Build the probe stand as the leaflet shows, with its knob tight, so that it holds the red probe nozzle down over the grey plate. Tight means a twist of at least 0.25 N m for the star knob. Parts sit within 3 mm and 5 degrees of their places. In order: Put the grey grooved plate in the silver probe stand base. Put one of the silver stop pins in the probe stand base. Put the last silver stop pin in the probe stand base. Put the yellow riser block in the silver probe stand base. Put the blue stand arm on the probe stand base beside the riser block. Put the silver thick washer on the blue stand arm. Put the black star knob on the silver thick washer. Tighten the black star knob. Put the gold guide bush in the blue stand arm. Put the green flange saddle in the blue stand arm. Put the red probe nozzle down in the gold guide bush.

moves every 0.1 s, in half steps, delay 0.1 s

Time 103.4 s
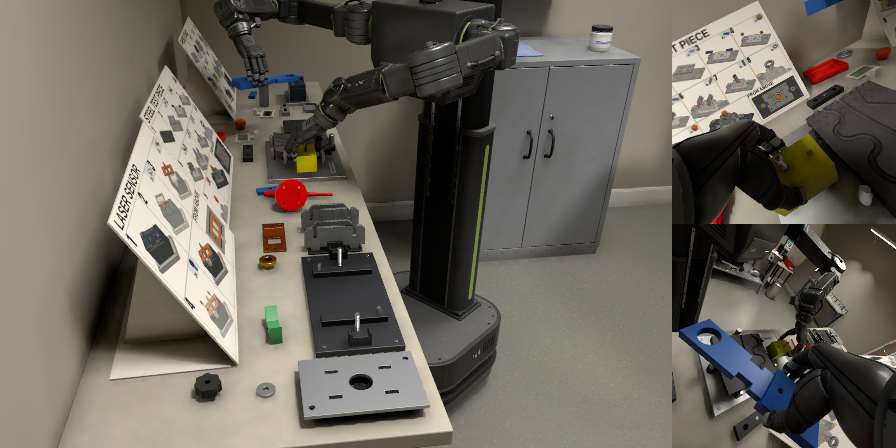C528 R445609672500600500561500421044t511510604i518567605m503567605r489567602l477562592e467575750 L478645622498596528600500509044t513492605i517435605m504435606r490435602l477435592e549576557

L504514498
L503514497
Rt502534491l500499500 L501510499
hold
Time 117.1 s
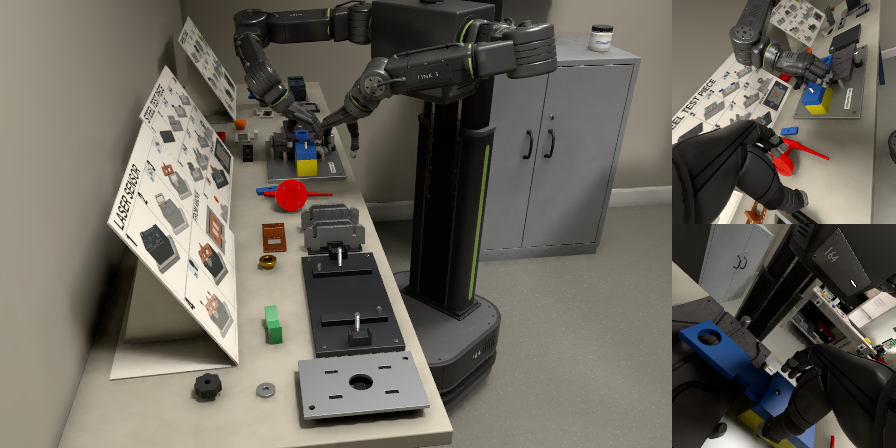C528 R479640630502600500599498514064t513500604i518577606m503578606r489577603l477580590e441580694 L501624575500600500586500449053t513493605i517428605m503428605r490427602l477426592e591563544

R504440501e501446499 L529496480500476500500
R500448500500510500500 L527498479500476500500
R494456500500524500500 L527494479500476500500t500501500i500499500
R490468502500536500500 L527496479500476500500
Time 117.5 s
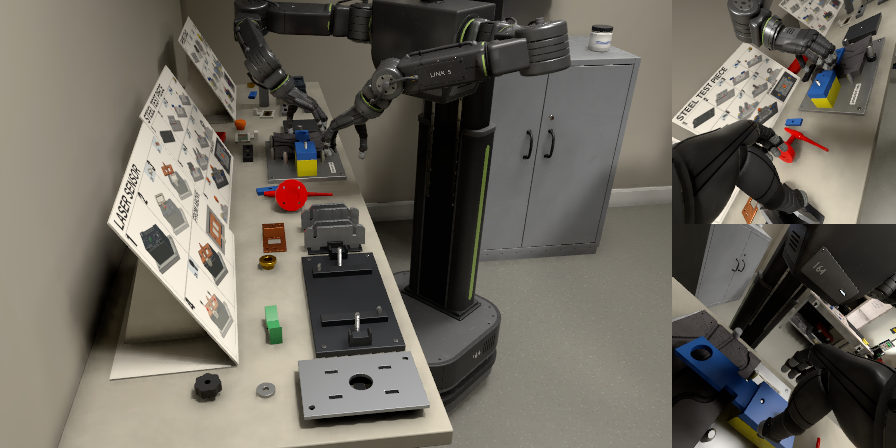C528 R479630630502600500599498513064t513501604i518577606m503578606r489577603l476579590e442571694 L505624571500600500592500462053t513493605i517428605m503427605r490427602l477426592e597562544

R489476503501544501500 L526496480500476500500
R486478503500546503500e503488544 L526496480500476500500
R487478502500548503500 L526496480500476500500r500499500
R487478502499548501500 L526494480500476500500
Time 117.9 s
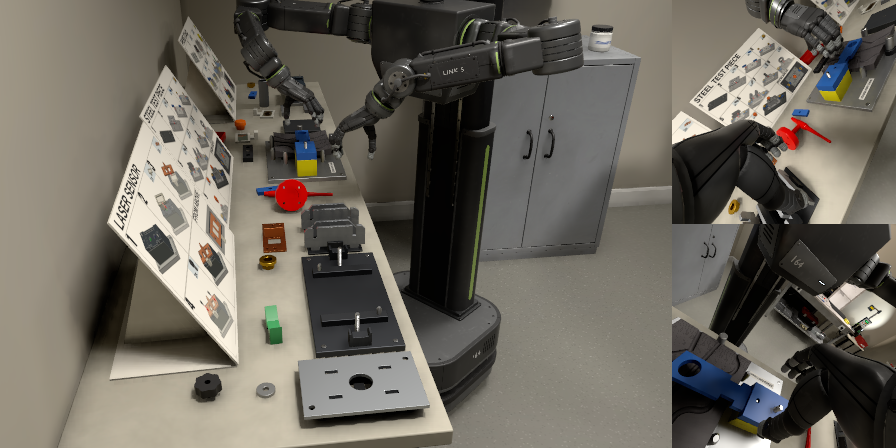C528 R477625630501600500600499491064t513501604i518577606m503578606r489577603l476579590e442570701 L510623567500600500597500475054t513494605i517427605m503427605r490427602l477426592e603561545

R487480502500548500500 L527496482499476499500
R487478502500548500500 L527496479499476499500
R486478501500548500500 L527496479499476499500
R486482498499548501500 L527494479500476500500
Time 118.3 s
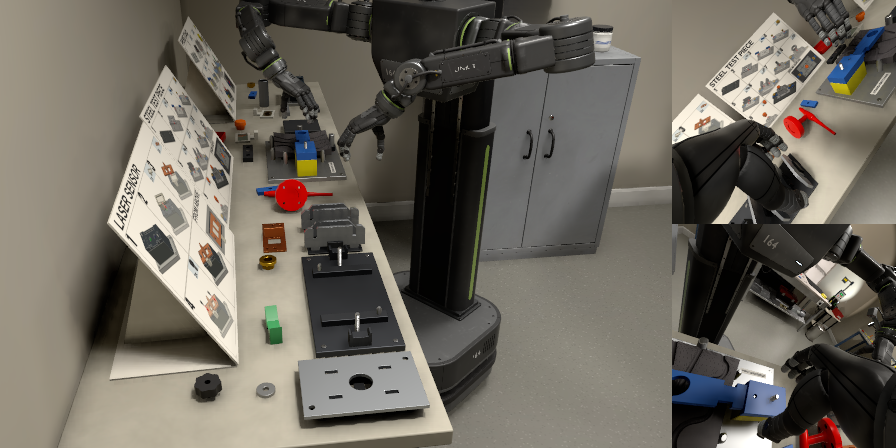C528 R475622630500600500593500463064t513501604i518577606m503578606r489577603l476579590e443568708 L514623563500600500599500489054t513494605i517427605m503427605r490427602l477426592e608561546

R486488495499548501500 L527494479500476500500
R485492492500548500500e508492527 L529496480500474500500
R487496491500548500500 L527496479500474500500l500499500
R487498488500546500500 L526496480500476500500
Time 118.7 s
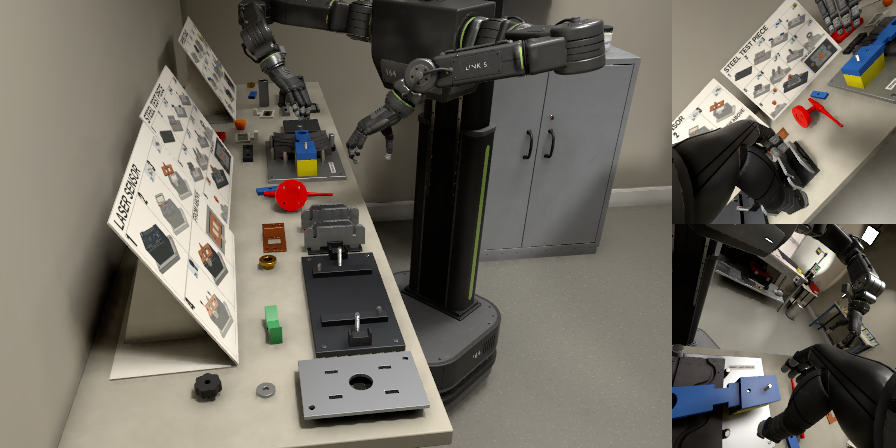C528 R472620629500600500579500439064t513501604i518577606m503578606r489577603l476579590e445568714 L518622560500600500600500503054t513494605i517427605m503427605r490427602l477426592e614562547

R487498488499546501500 L526494480500476500500
R487498488500548500500 L526496480500476500500e524500509
R487498488499548501500 L527496479500476500500t500501500i500499500m500499500
R487498488500548500500 L527496479499476499500
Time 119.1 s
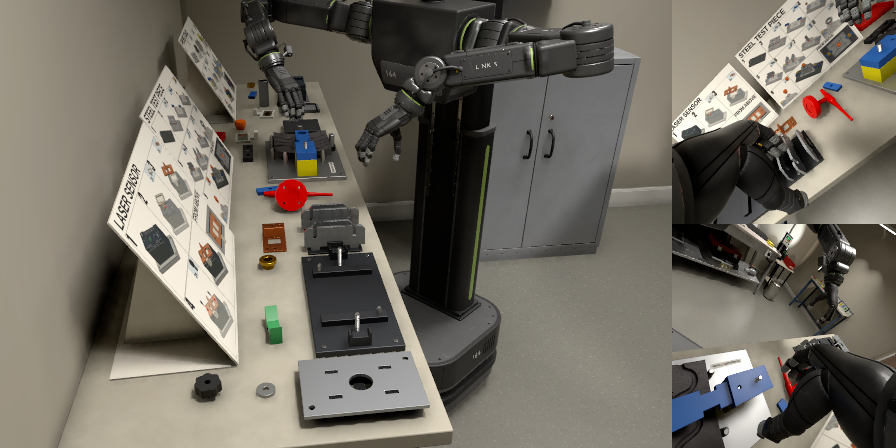C528 R470620627500600500560500420064t513501604i518577606m503578606r489577603l476579590e446567717 L522621556500600500598500518054t513494605i517427605m503427605r490427602l477425592e619563548

R485498487499548501500i500499500m500499500e503490506 L527496479499476499500
R485498487499548499500 L527496479499476499500
R485500489499548499500 L527496482500476500500r500499500
R485500489500548500500 L529496480500476500500
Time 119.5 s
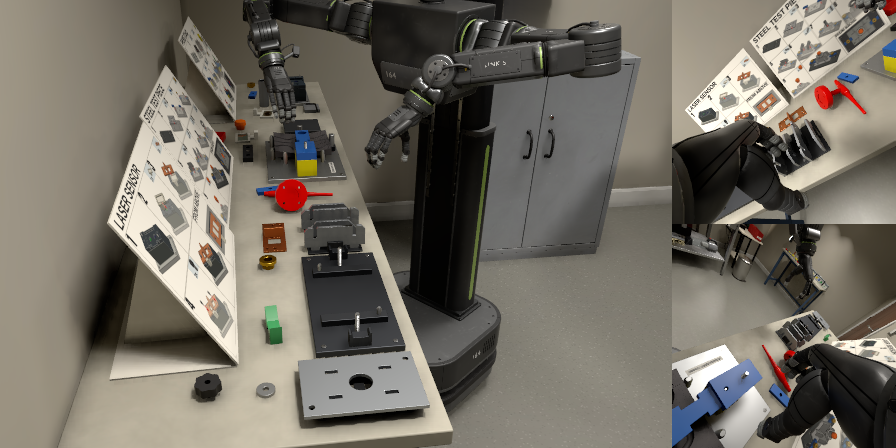C528 R467619625500600501538501408063t513501604i518577606m503577606r489577603l476579590e446566718 L526621553500600500596500529056t513495605i517426605m503427605r490427602l477425592e623564550

R487498488499548501500 L527496479500476500500
R487498488499548501500 L527496479500476500500
R487498488499548501500t500501500l500499500 L527496479500476500500l500499500
R487498488500548500500e496486480 L527496479500474500500
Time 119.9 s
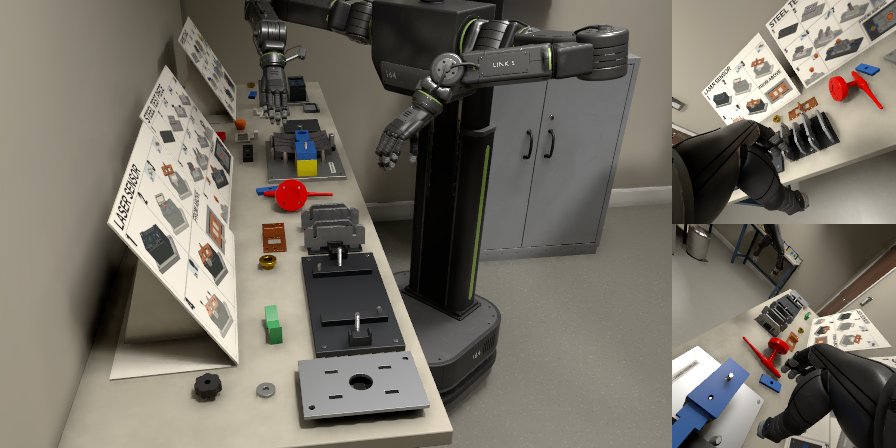C528 R465620622500600500508500400063t513501604i518577606m503577606r489577603l476579590e446565718 L531620548500600500590500544056t513495605i517426605m503427605r490426602l477425592e627566551

R487498488500546500500 L526496480500476500500
R485498487500548500500 L526496480499476499500
R484500488499548501500 L526496480499476499500
R488500489499542501500 L523496483499478499500
